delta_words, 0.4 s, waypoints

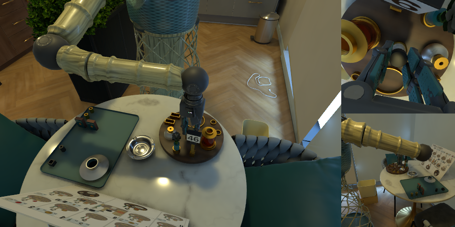R 63 600 490, 0 100 1, -96 0 28, 28. Camera 1431, -2 72 69, 100 3 0

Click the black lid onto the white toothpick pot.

R down 12 away 1 tipaway 0 close 10
